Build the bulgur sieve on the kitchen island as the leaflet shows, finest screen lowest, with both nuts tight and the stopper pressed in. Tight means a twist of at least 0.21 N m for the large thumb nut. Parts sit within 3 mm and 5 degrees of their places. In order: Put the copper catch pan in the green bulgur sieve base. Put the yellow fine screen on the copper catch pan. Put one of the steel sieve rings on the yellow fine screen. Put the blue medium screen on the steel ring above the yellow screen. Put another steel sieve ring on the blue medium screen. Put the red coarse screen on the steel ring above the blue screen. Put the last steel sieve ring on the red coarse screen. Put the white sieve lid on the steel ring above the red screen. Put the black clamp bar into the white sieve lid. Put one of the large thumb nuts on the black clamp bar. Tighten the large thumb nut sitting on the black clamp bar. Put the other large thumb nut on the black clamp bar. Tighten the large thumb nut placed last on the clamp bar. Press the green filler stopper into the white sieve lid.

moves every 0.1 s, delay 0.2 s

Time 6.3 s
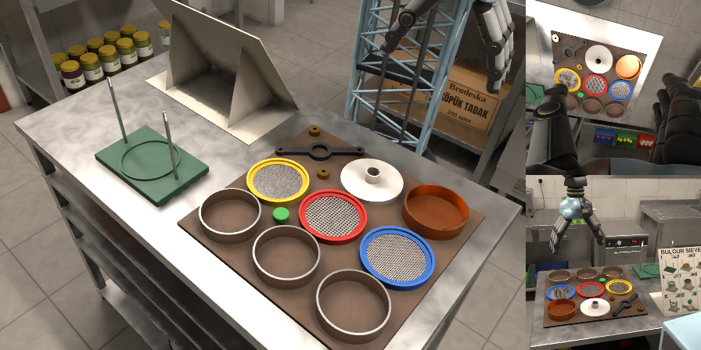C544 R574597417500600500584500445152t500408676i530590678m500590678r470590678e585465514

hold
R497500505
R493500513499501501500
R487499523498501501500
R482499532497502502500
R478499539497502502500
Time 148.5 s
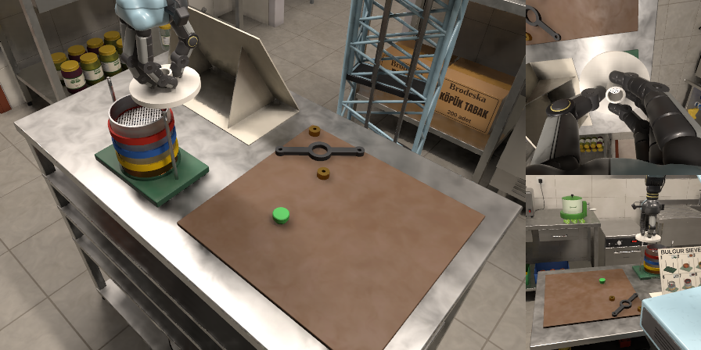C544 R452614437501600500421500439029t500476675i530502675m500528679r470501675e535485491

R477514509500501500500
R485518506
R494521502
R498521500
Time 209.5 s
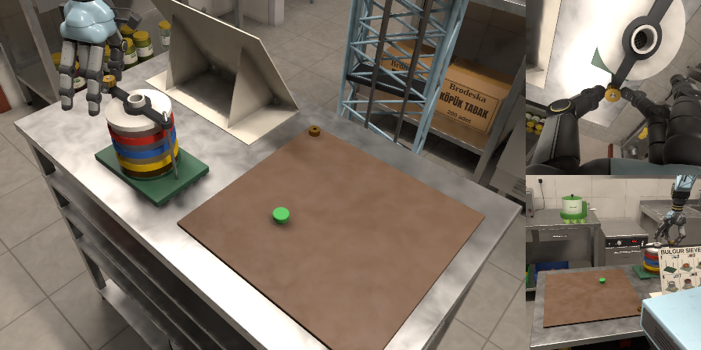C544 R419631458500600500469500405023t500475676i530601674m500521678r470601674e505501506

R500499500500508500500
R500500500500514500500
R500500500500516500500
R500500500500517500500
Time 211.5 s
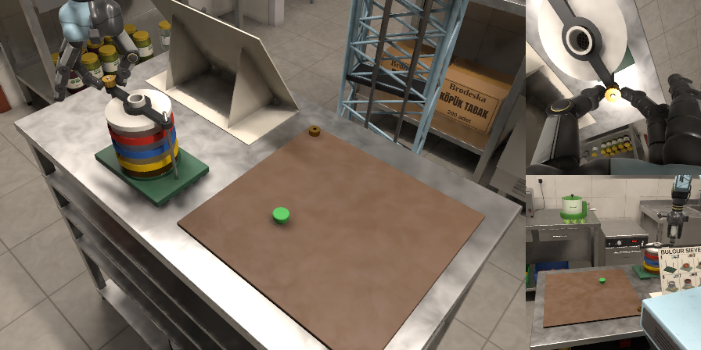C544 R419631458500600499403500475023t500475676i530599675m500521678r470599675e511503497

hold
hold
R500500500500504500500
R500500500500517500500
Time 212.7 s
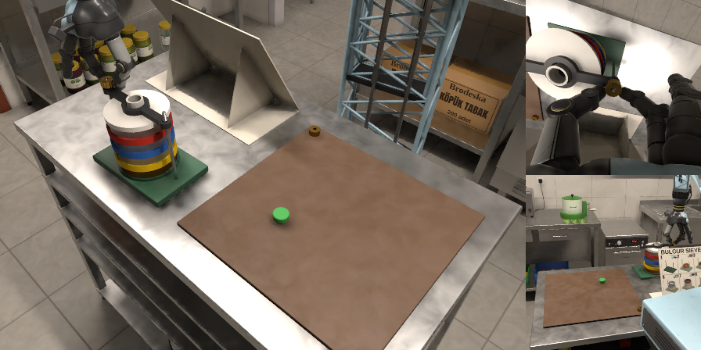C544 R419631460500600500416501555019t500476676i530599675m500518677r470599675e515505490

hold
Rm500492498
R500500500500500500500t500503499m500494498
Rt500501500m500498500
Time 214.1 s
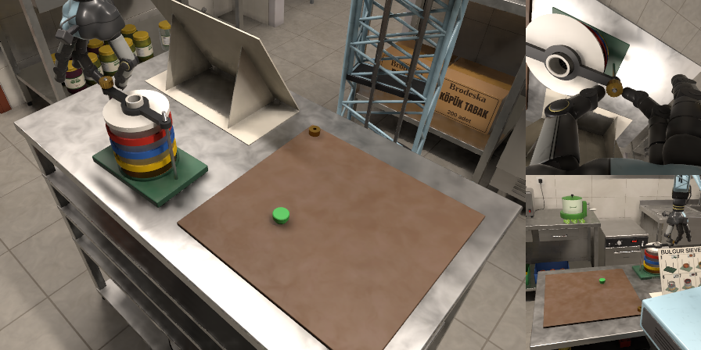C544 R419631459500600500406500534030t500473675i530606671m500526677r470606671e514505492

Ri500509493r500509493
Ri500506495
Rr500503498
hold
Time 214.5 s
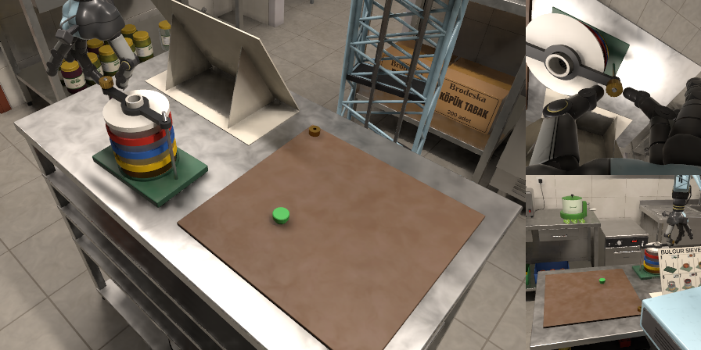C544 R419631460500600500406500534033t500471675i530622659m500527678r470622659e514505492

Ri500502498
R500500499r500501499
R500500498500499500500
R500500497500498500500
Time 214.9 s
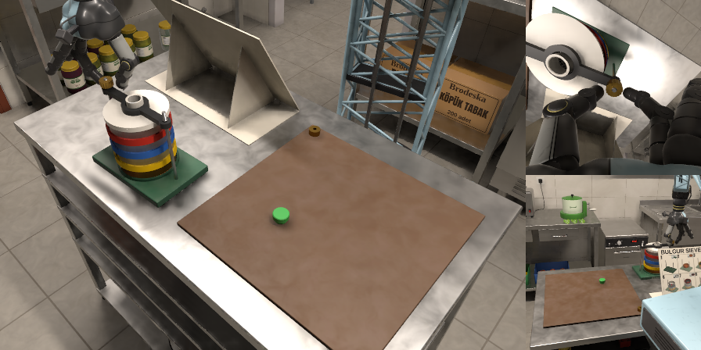C544 R419631460500600500406500534033t500471675i530623659m500527678r470623658e514505492

hold
R501500498r500502498
hold
R501500498
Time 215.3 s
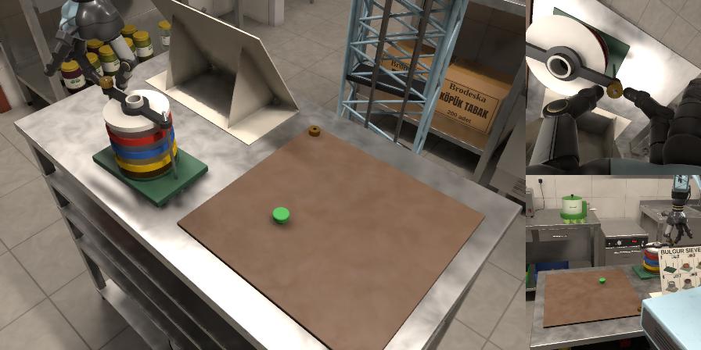C544 R419631459500600500405500532033t500471675i530623659m500527678r470623658e514505492

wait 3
Rt500501500i500502498m500499500r500502498
Rt500504500m500496500
hold
Rt500504500i500502498m500501500
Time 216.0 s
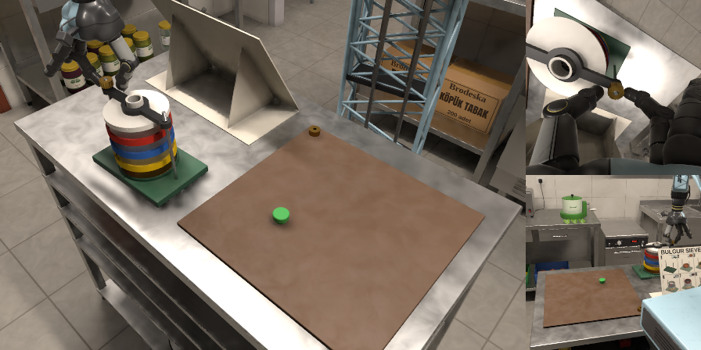C544 R419631458500600500405500532033t500471675i530623659m500527678r470623659e514505492

Rt500504500m500502500
Rt500504500
Rt500504500
Rt500504500
Rt500504500
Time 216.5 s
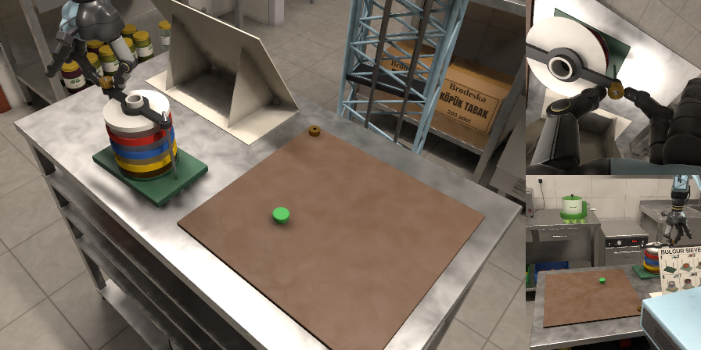C544 R419631458500600500405500532027t500477675i530622660m500528678r470622659e514505492

Rt500504500
R499500500t500504500
Rt500501500m500498500
R499500500t500503498i500500499m500493498r500499500
R500500500t500505498i500495504m500491498r500495504
Ri500492506m500491498r500492506
Ri500493505m500492498r500494505
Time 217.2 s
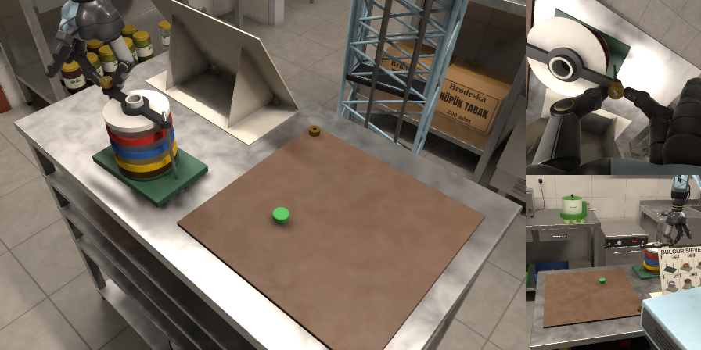C544 R419631458500600500405500532023t500480676i530620661m500526678r470619662e514505492

Rt500506498i500496503m500491498r500496503
Ri500499500r500498501
Ri500501499
Rt500507498i500501499m500491497r500498501
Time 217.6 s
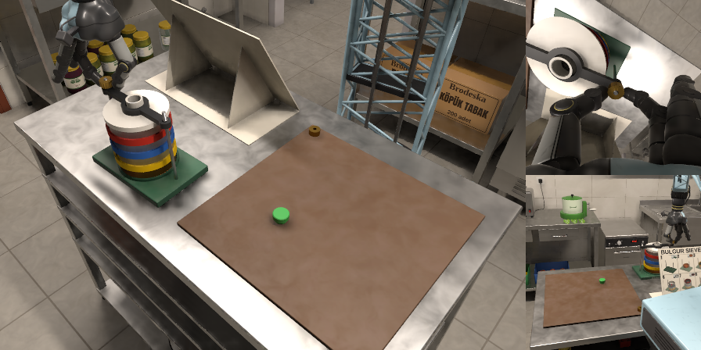C544 R419631458500600500405500532022t500480676i530607671m500525678r470610669e514505492

Rr500496503
Rr500495503
Rr500496502
Rr500500499
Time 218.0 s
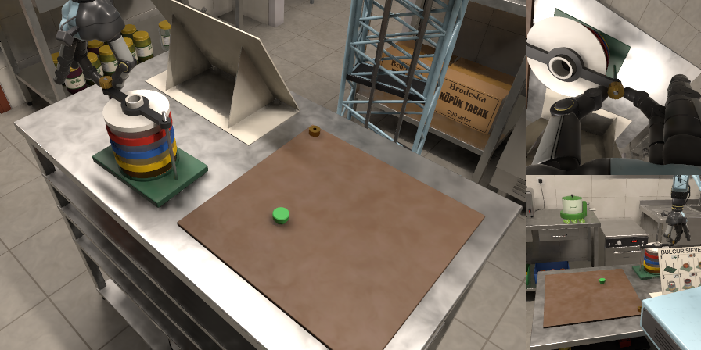C544 R419631458500600500405500532021t500481676i530604673m500525678r470607671e514505492

Rr500499500
Rr500496502
Rr500494503
hold
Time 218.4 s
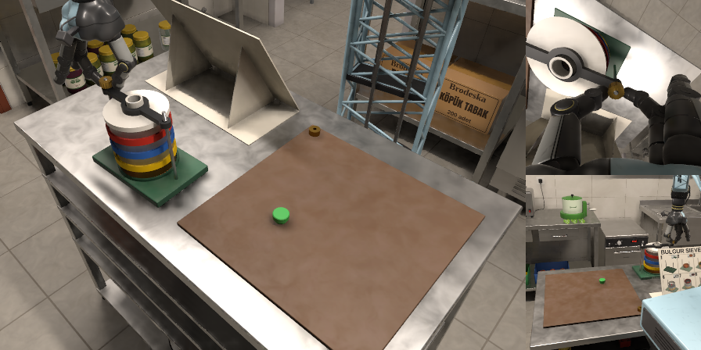C544 R419631458500600500405500532021t500481676i530603673m500525678r470604672e514505492

R500500500500501500500r500496502
R500500500500505500500r500496502
R500500499500509500500
R500500499500511500500
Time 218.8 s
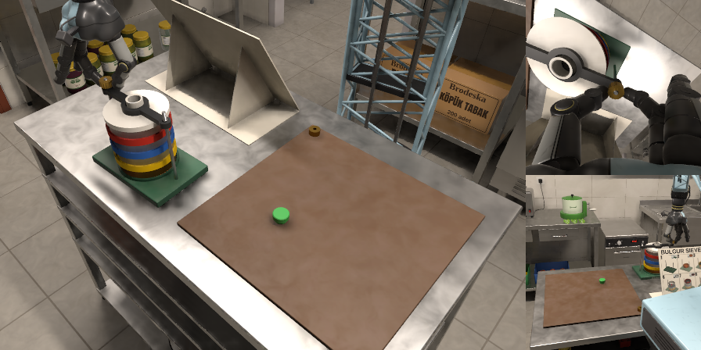C544 R419631458500600500406500533021t500481676i530603673m500525678r470598675e514505492

R500500500500512500500
R500500499500512501500
R500500499500498500500
hold
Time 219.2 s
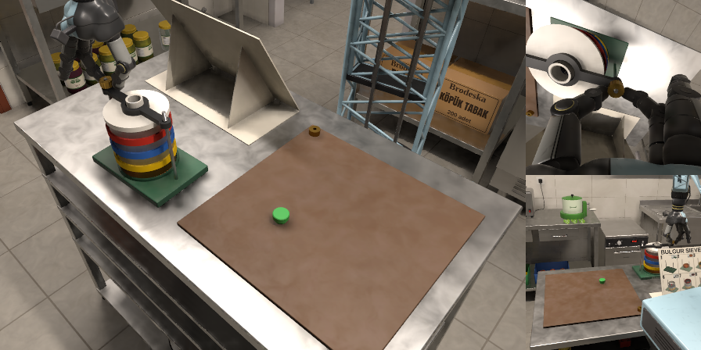C544 R420631459501600501412500547019t500481676i530603673m500523677r470595676e514506491

hold
hold
hold
Rt500504499i500503498m500495499
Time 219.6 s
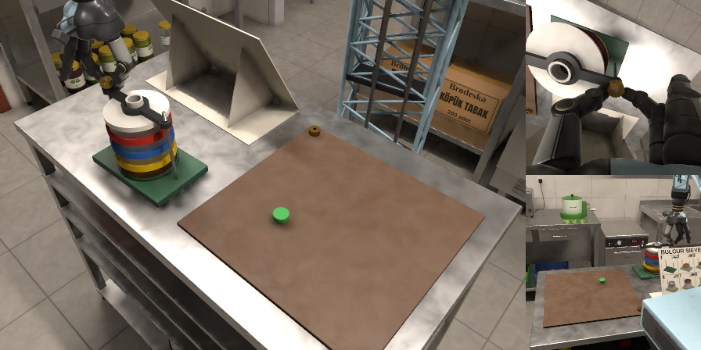C544 R420631459501600501410501543018t500482675i530603673m500523677r470595676e514506491

Rt500501500i500501499m500498500
Rt500499500i500501500m500501500
hold
Rt500499500m500501500
Rt500499500i500501499m500501500
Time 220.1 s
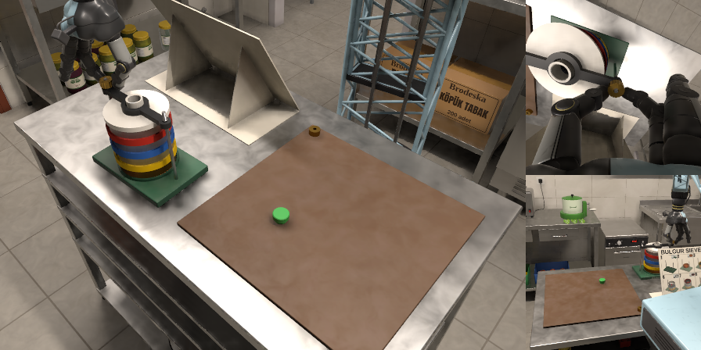C544 R420631459501600501410500544020t500481676i530601675m500524677r470595676e514505491

Rt500495500i500502499m500504500r500504498
Rt500493500i500503498m500505500
Rt500493500
Rt500494500m500501500
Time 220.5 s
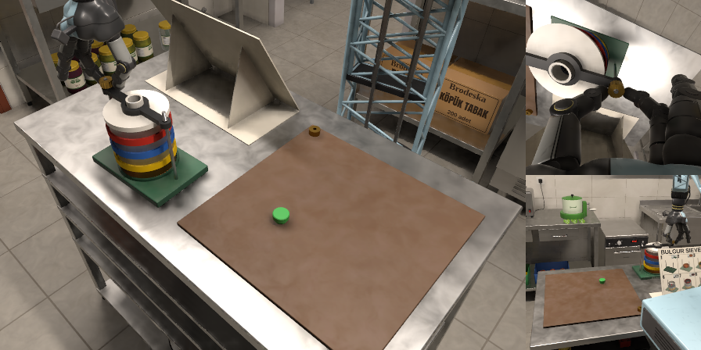C544 R420631458501600501410501543025t500479676i530605672m500527677r470597676e514506491

Rm500498500
Rt500498500m500497500
Rt500502500m500497500
Ri500505497m500497500
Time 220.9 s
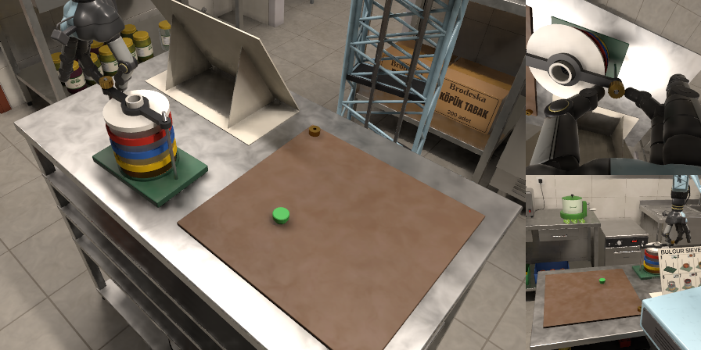C544 R420631458501600501410501543033t500473676i530602674m500529677r470599675e514506491

hold
hold
R500500500500499500500t500502500m500497500
R500500500500496500500t500496500i500508494m500502500r500510495
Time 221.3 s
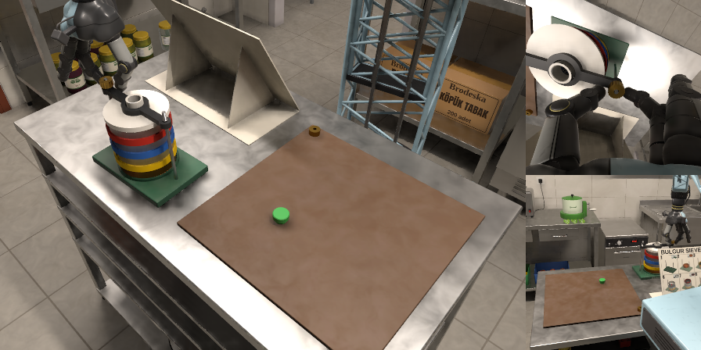C544 R420631458501600501410501543029t500474676i530604673m500526677r470599675e514506491

R499499500500492500500t500493500i500507495m500503500r500516490
R499498500500487500500i500514490m500504500r500519487
R498497500500484500500t500496500r500515489
R499497499500481499500i500510493r500510492
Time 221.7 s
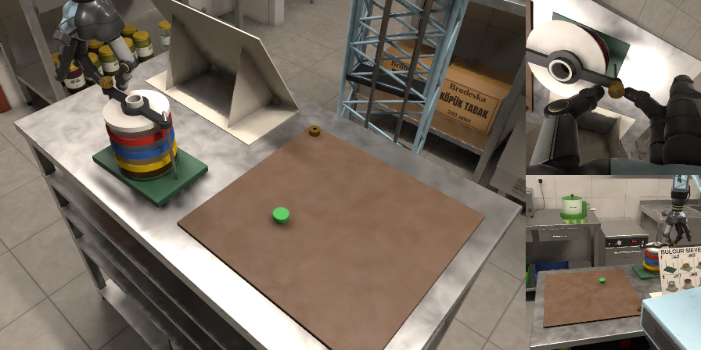C544 R419631458501600501407501537034t500471676i530607671m500528678r470610668e514505491

R499498498500481499500i500505496r500506495
R499499499500480500500i500505495
R499500500500480500500i500507494r500504496
R499499500500480500500r500503497
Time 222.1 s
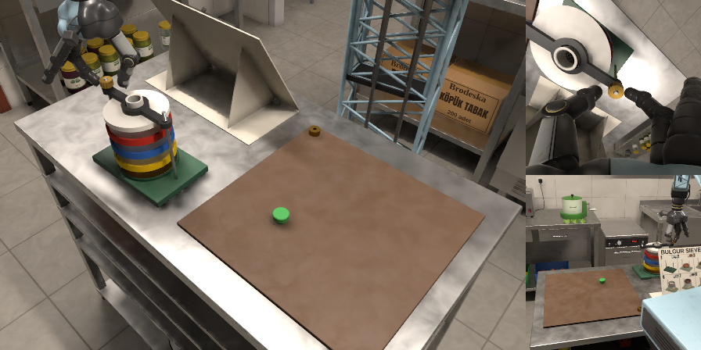C544 R419630458501600501401501512038t500468676i530618662m500530678r470622660e512505493

R499499499500481499500r500503497
R499499498500481500500
R500500499500481500500r500504496
R499500499500480500500
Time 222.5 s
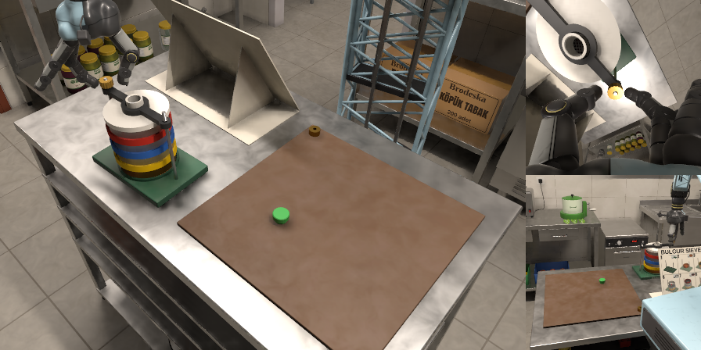C544 R418630458501600502401502484038t500468676i530625657m500530678r470622660e511504496

R499500499500480499500
R499500500500481499500
R500500500499481499500
R500500501499481500500
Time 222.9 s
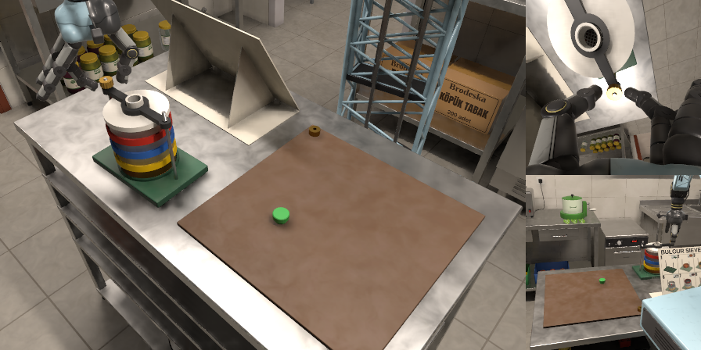C544 R418630457501600502410502457038t500468676i530625657m500530678r470622659e509504498

R500500500500480500500
R500500501500481500500
R501500500500481499500
R500500501500481500500
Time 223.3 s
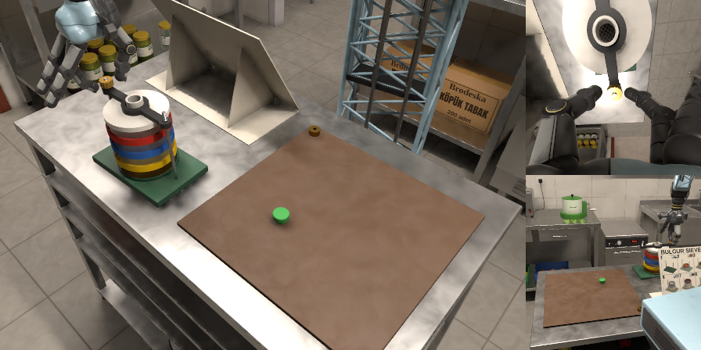C544 R418630457501600502425502434038t500468676i530625657m500530678r470622659e507503501

R500500500500480500500
R500500500500480500500
R500499500499481499500
R500499500499481499500
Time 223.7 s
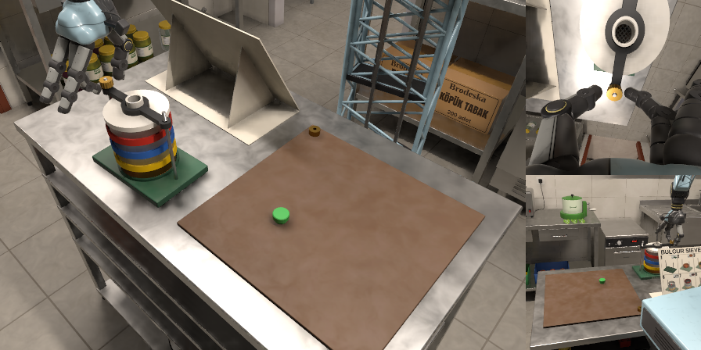C544 R418630458501600502445502416038t500468676i530625657m500530678r470622659e505503504

R500499500500481499500
R500500501500480500500
R500500500500480500500
R500500500500481500500
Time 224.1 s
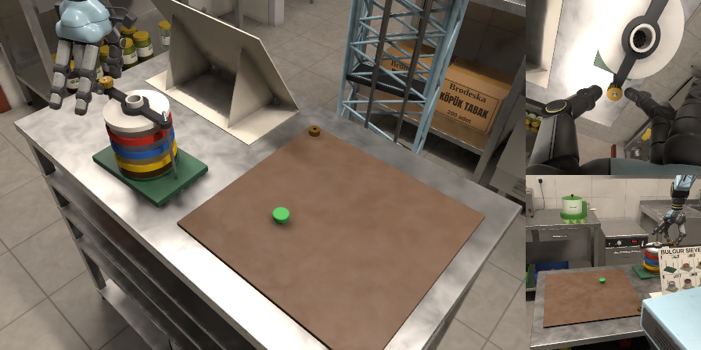C544 R418630458502600502470502405038t500468676i530625657m500530678r470622659e503503507

R500499500500481500500
R500500500500480499500
R501499500499481499500
R500500500499483500500
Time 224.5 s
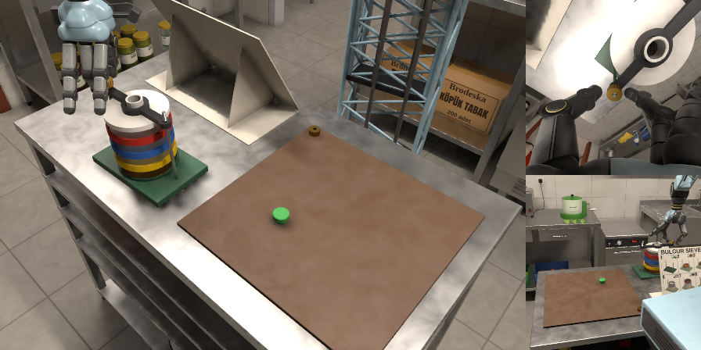C544 R418630458501600502497502400038t500468676i530625657m500530678r470622659e502502509

R500500500500486500500
R501500500500489500500
R501500499500492500500
hold
